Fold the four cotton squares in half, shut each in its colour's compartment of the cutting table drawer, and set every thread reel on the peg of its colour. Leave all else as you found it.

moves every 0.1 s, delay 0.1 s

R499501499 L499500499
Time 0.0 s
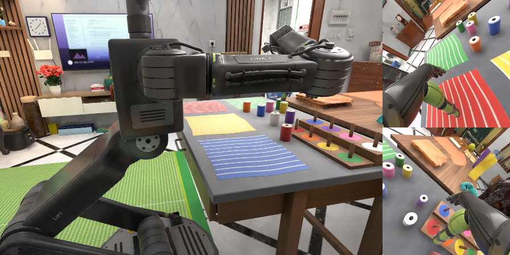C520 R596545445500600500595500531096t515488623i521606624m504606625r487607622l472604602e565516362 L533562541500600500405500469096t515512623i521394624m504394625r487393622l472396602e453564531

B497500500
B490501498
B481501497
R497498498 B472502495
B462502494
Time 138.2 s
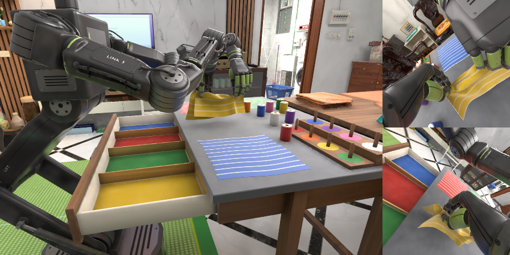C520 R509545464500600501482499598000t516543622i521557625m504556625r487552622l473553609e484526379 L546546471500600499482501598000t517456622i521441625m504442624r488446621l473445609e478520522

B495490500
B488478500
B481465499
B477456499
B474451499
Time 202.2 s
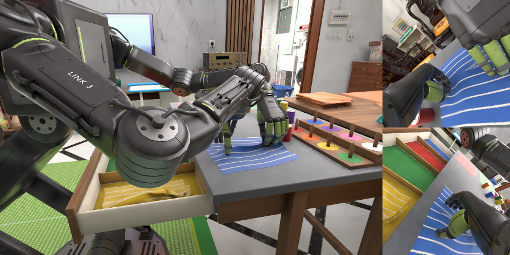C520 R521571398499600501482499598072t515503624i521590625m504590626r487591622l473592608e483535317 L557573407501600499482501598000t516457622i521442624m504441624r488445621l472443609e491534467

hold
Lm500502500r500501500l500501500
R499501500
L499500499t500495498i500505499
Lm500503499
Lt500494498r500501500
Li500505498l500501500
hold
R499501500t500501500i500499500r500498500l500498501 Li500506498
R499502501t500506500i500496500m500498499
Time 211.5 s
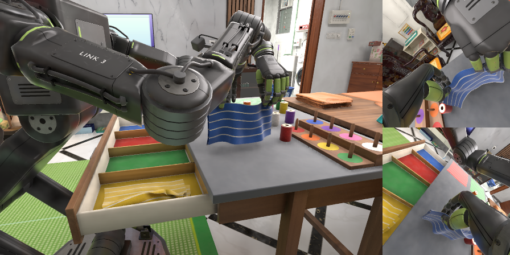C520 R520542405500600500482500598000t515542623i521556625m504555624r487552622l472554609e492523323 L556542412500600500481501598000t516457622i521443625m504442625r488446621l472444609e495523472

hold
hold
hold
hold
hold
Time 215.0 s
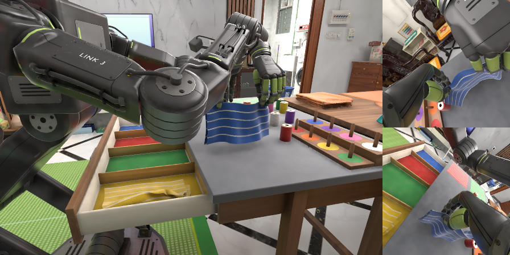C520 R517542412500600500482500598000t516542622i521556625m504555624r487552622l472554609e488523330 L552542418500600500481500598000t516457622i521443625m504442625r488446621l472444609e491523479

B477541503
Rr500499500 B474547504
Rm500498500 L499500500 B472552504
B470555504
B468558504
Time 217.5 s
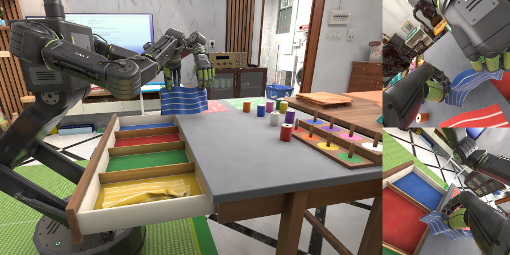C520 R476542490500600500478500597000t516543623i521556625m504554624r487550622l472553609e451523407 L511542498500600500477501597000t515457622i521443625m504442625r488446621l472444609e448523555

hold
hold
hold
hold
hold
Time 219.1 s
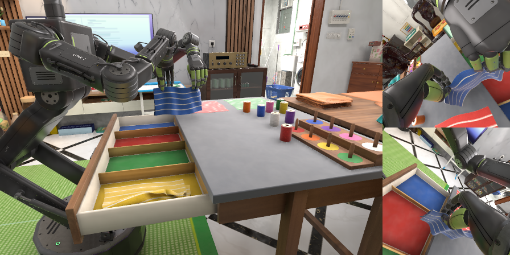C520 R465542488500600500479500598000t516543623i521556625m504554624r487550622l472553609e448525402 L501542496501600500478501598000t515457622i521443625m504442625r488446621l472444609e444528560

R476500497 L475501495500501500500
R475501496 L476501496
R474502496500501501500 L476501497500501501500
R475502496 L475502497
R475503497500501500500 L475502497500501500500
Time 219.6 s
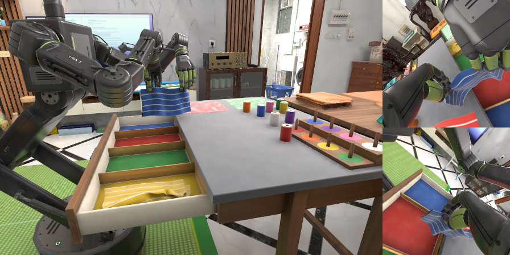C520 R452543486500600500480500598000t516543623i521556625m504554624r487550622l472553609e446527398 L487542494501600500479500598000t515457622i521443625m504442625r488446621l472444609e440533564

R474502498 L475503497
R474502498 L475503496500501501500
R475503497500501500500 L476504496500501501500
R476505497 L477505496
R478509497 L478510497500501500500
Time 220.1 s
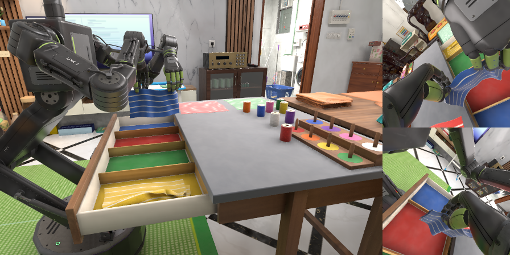C520 R438544485500600500482500598000t516543623i521556625m504554624r487550622l472553609e443530395 L474544492501600500481500598000t515457622i521443625m504442625r488446621l472444609e436538567

R481514497 L481515498
R485519499 L485520499
R489523502 L489523499
R490525502 L490525500
R490524501 L492524502
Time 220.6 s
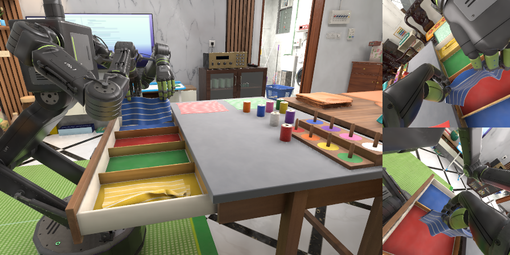C520 R431554485500600500482500598000t516543623i521556625m504554624r487550622l472553609e439536393 L466555492500600500481500598000t515457622i521443625m504442625r488446621l472444609e429544570

R491521500 L492521502
R493517500 L493517501
R495513500 L494513501
R496509500 L496509501
R498505500
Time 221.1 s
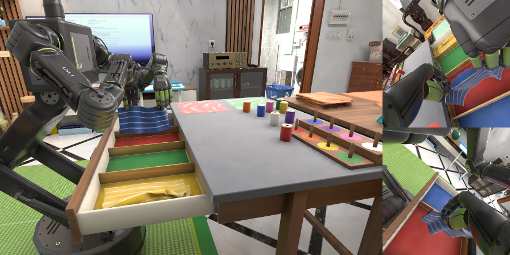C520 R427563485500600500482500598000t516543623i521556625m504554624r487550622l472553609e434541392 L463563493500600500482500598000t515457622i521443625m504442625r488446621l472444609e423548572

R499502500
hold
R499501500
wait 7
R499504502 L498504501
R499507505 L497507503
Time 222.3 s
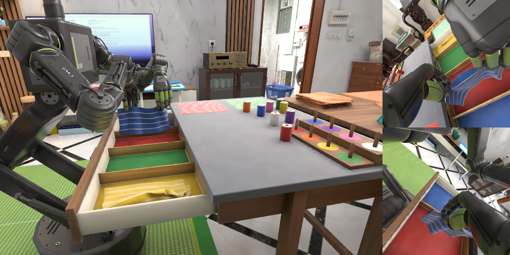C520 R427564486500600500482500598000t515543623i521556625m504554624r487550622l472553609e434541392 L463564493500600500482500598000t515457622i521443625m504442625r488446621l472444609e423548573

R499510507 L497510506
R499512507 L497511508
R498513508 L497512508501501500500
R498513509 L497513507
R498513508 L498513507
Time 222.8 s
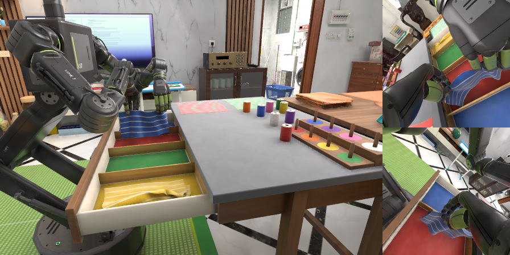C520 R427570490500600500482500598000t515543623i521556625m504554624r487550622l472553609e433545395 L462570497500600501483500598000t515457622i521443625m504442625r488446621l472444609e419550576

R498514508 L498512508
R498513509 L497512508
R498512509 L497513508
R497512510 L498514509
R497512512 L498513510
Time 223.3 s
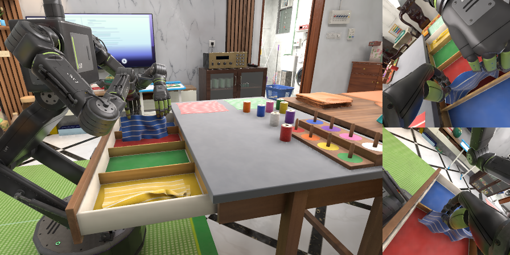C520 R426576495500600500482500598000t515543623i521556625m504554624r487550622l472553609e432548400 L461576501500600501483500598000t515457622i521443625m504442625r488446621l472444609e413551580

R497511512 L498512511
R497510511 L498510511
R497510511 L497510511
R497512512 L496512512
R497512511 L497511512
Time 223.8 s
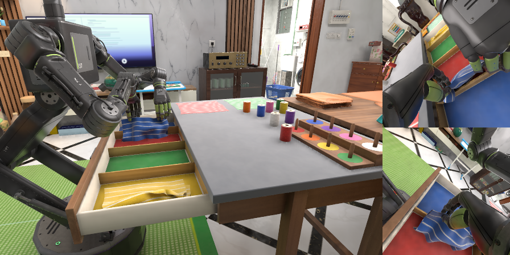C520 R425581502500600500482500598000t515543623i521556625m504554624r487550622l472553609e432552406 L460581508500600500483500598000t515457622i521443625m504442625r488446621l472444609e408550584

R497513511 L497511512
R497513511 L497511512
R497512512 L497511512
R497512512 L497511511
R497511512 L498512511
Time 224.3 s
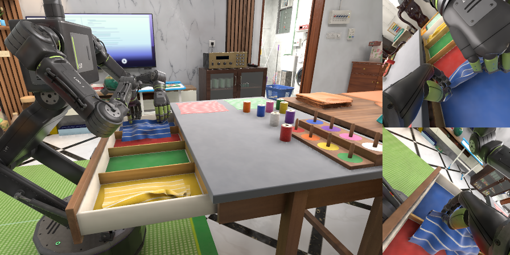C520 R424586509500600500482500598000t515543623i521556625m504554624r487550622l472553609e431554412 L459586515500600500483500598000t515457622i521443625m504442625r488446621l472444609e403549589

R496511511 L497513510
R496511510 L496511510500500501500
R497510510 L497509511
R497510511 L497510511
R497509511 L497510512
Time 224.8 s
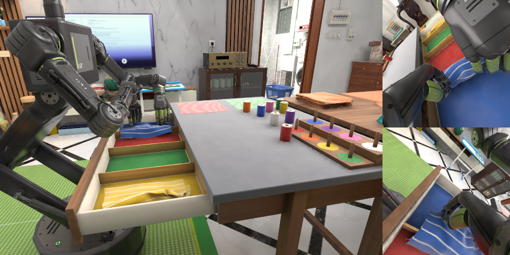C520 R422592515500600500482500598000t515543623i521556625m504554624r487550622l472553609e429557418 L457592521500600500483500598000t515457622i521443625m504442625r488446621l472444609e398548592

R498509511 L497510512
R498508512 L497508513
R497505513 L496506513
R497504513 L496504513
R497504514 L497504514
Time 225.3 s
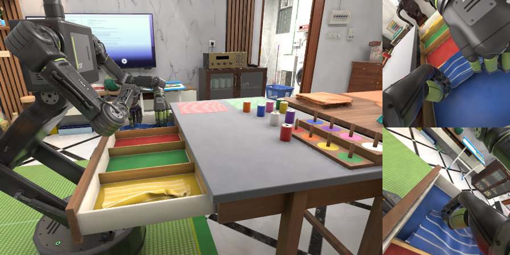C520 R421595523500600500482500598000t515543623i521556625m504554624r487550622l472553609e428558425 L456595529500600500483500598000t515457622i521443625m504442625r488446621l472444609e394545596

R497504514 L497503514
R497504513 L497503515
R497504514 L497504514
R498503515 L497504513
R498502512e503496513 L498502510
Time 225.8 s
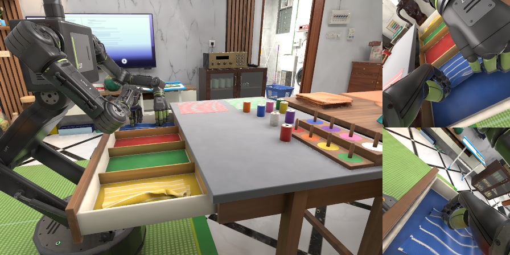C520 R420597531500600500482500598000t515543623i521556625m504554624r487550622l472553609e427559433 L454597537500600500483500598000t515457622i521443625m504442625r488446621l472444609e390542599

R498501508e506494509 L499502508
Re505496505 L499501504
hold
hold
L500501499
R500501500
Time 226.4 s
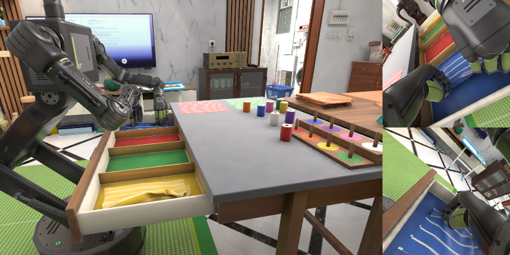C520 R419597533500600500482500598000t515543623i521556625m504554624r487550622l472553609e429557435 L454597539500600500483500598000t515457622i521443625m504442625r488446621l472444609e389541600

hold
L500501499
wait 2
L500501499
R499501499 L500502500
R497503499 L500502501
R497505499 L501503502500499499500
R497505499500501500500 L501503502
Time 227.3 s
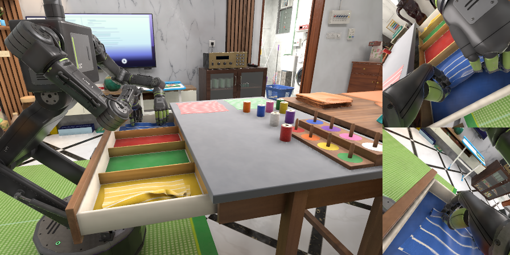C520 R418598533500600500482500598000t515543623i521556625m504554624r487550622l472553609e428558435 L454598540500600500482500598000t515457622i521443625m504442625r488446621l472444609e389541600

L500503501
R499502499500500500500
R500501499 L500501500
hold
hold
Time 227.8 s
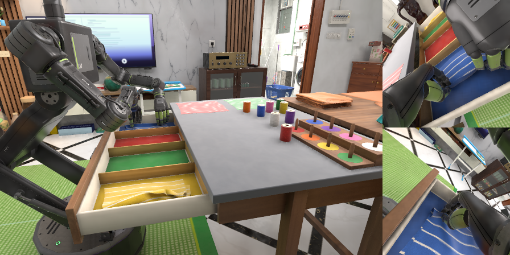C520 R418599533500600500482500598000t515543623i521556625m504554624r487550622l472553609e428558435 L454598540501600500482500598000t515457622i521443625m504442625r488446621l472444609e389541600

hold
hold
R500501499
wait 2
R500501499 Lt501493498
Rt500502499i499497498m500501500r500504500l500504501 Lt501498499i499502499m500500499r500497501l500497500
Rt500493501i500504500m500507501r500511500l500508500 Lt500508501i499496500m500496500r500492501l500493500
Rt500486502i500509500m500510501r501509499l500512500 Lt500514502i500492501m500493501r500491500l498489500
Rt500485502i500510501m500509501r500512500l500508500 Lt500515502i500491501m500493501r500491500l499490500
Rt500490501i500507500l500508500 Lt500509501l500494500
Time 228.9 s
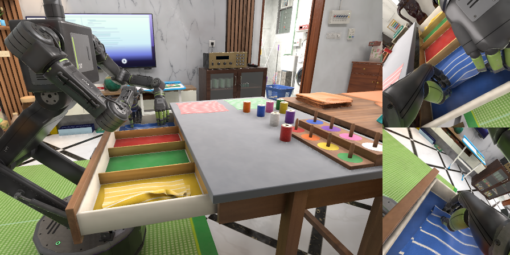C520 R418599533500600500482500598016t515532624i521563625m504563625r488561621l472563609e428558435 L454598540501600500482500598017t515468624i521437625m504436626r488438622l471434609e389541600

Rt500496500i500502500 Li500498500
Rr500502500
hold
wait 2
R500496500m500501500e505495502 L500496499r500499500
R499491501t500499500i500501500r500501500l500501500e509491503 L500491499t500501500i500499500m500499500l500499500
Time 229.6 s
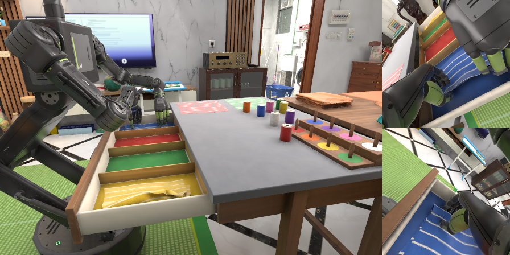C520 R418599533500600500482500598022t515528624i521565625m504565626r488566622l472568609e429557435 L454598540500600500482500598022t515471624i521435625m504434626r488435622l472432609e389541600

R499485501e510490504 L501486499
R500481501t500497500i500504500m500504500r500503500l500504500e513488504 L501482500t500504500i500496500m500497500r500497500l500496500
R501479501i500503500m500503500e513487505 L500480499500500501500i500497500
R500479500500499500500t500495500i500506500m500506500r500505500l500506500e514485504 L500480497t500506500i500495500m500495500r500494500l500494500
R500479498t500496500r500504500e514485503 L501479497i500496500
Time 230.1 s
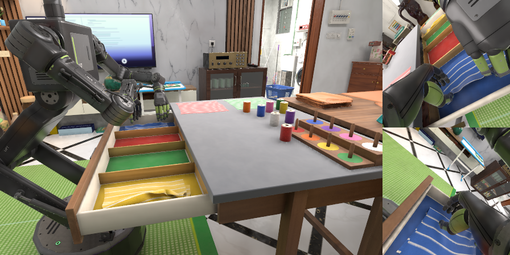C520 R418589534500600500482500598028t515525624i521569625m504569626r488569622l472571609e435551437 L455589540500600500482500598029t515475624i521431625m504431626r488431622l472429609e390537602

R501480497t500495500i500505500m500505500r500505500l500505500e514484502 L501478498500500500500t500505500i500495500m500495500r500494500l500495500
R502479497t500495500i500504500m500505500r500505500l501504500e513484501 L502479498t500505500i500495500m500495500r500495500l500496500
R501479497t500494500i500505500m500505500r500505500l501505500e515481501 L501480498t500505500i500495500m500495500r500495500l500495500
R500479496t500494500i500505500m500505500r500506500l500505500e517477501 L501480497t500506500i500495500m500495500r500495500l500495500
R500479496t500495500i500505500m500504500l500505500e517475502 L500480497t500505500i500495500m500495500r500496500l500495500
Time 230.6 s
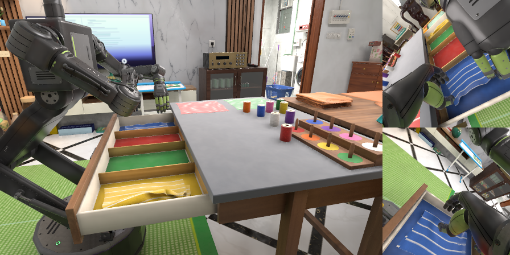C520 R419577533500600500482500598043t515518624i521576625m504576626r488576622l473579609e443541437 L456577539500600500482500598043t515482624i521424625m504424626r487423622l472421609e393534604

R500480498t500494500i500506500m500506500r500506500l500505500e513479502 L500480498t500506500i500494500m500494500r500494500l500495500
R500481499l500504500e511480503 L499481498l500496500
R500484498t500495500i500504500m500505500r500505500l500504500e510481502 L499483498t500505500i500496500m500496500r500495500l500496500
R501490498e508484501 L499488497
R501495498e505490501 L500494498
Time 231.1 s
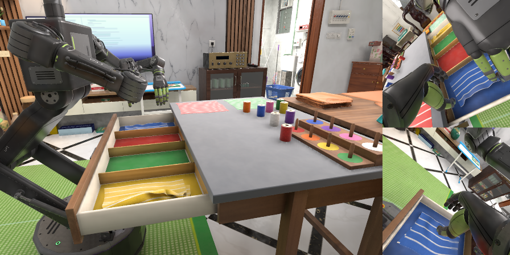C520 R419566532500600500482500598058t515511624i521583625m504584626r487584622l472586609e449531437 L456566538500600500482500598058t515489624i521417626m504417626r487416622l472414609e395531605

hold
hold
hold
B502503500
B507513500
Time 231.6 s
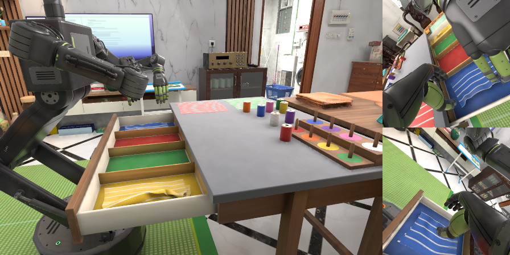C520 R420565532500600500482500598060t515509624i521584625m504585626r487585622l472587609e450530438 L456565538500600500482500598060t515491624i521416626m504416626r487415622l472413609e395531605

B515526500
B522537501
B526545501
B527549501
B526547500
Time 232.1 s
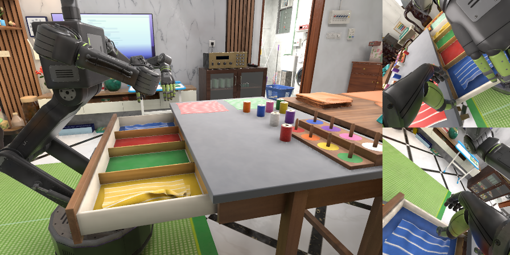C520 R431565553500600500481500598060t515509624i521584625m504585626r487585622l472587609e461530459 L467565560500600500482500598060t515491624i521416626m504416626r487415622l472413609e406531626

R498503498 B524540500
B518530500
B510518500
hold
hold
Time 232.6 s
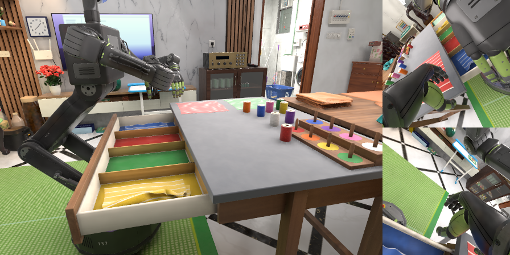C520 R439565568500600500481500598060t515509624i521584625m504585626r487585622l472587609e469530473 L475566574500600500482500598060t515491624i521416626m504416626r487415622l472413609e414531640

hold
hold
hold
hold
hold
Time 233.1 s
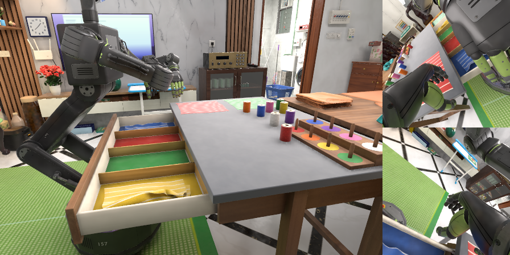C520 R439565568500600500481500598060t515509624i521584625m504585626r487585622l472587609e468530473 L475565574500600500482500598060t515491624i521416626m504416626r487415622l472413609e414531640

hold
R503500497 L504500496
R509500495m500499500r500499500 L510501494m500499500
R515501492 L515501492
R519501490t500501500 L520501489i500499500l500499500
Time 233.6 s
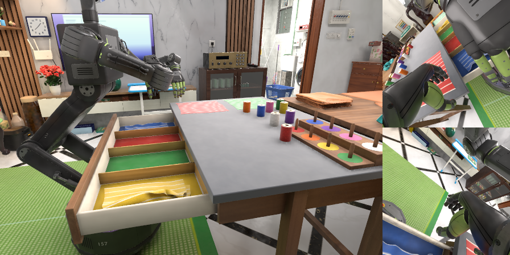C520 R442565566500600500481500598060t515509624i521584625m504584626r487585622l472587609e469530470 L479566572500600500482500598060t515491624i521416626m504415626r487415622l472413609e418533637

R525501487 L526501486
R529501485t500502500i500499500l500499500 L530502484
R532500485t500501500 L532502484
R532500486t500502500m500499500r500499500 L532502486t500501500
R531502487t500501500 L530503486
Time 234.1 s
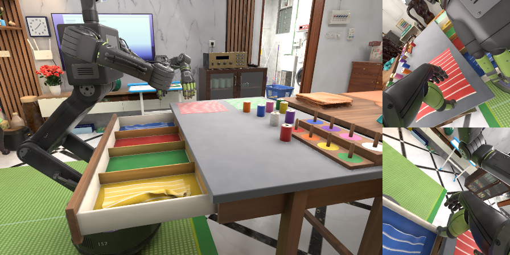C520 R459565558500600500481500598058t515511624i521583625m504584626r488584622l472586609e471527460 L496566564499600500482500598061t515491624i521415626m504415626r487415622l472412609e434538626

R531503486t500502500l500499500 L529504485i500499500m500499500r500499500
R530502486t500500501 L530503485
R530501485t500501500r500499500 L531502485
R531501485500501500500t500499500i500499500m500499500 L532502484
R531500485 L531504483l500499500
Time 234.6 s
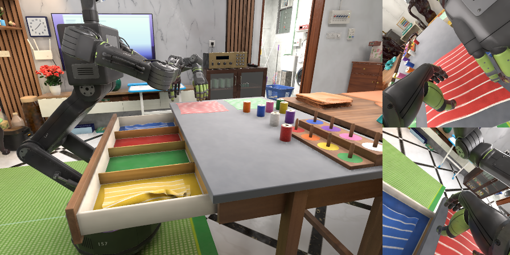C520 R476566551499600500482500598056t515512625i521583625m504583626r488583622l472585609e471526454 L513568556499600500482500598062t515492624i521415626m504414626r487414622l472412609e448538613

R531500485t499500500 L530504483
R530500485t500501500 L529504485
R526500487 L526502487
R521500491i500499500m500499500r500499500l500499500 L521502489
R515500493 L515501492
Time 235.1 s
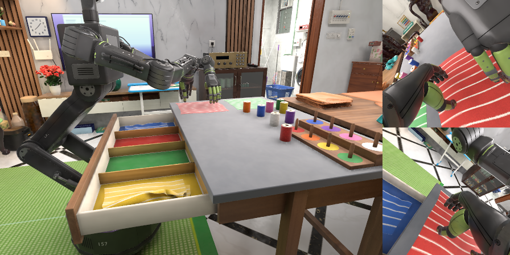C520 R492566544499600500482500598055t515512624i521582625m504582626r488583622l472584609e471525451 L529570548499600500482500598062t515492624i521414626m504414626r487414622l472411609e459533599

R511500494 L510500495
R506500496 L505500498
hold
hold
hold
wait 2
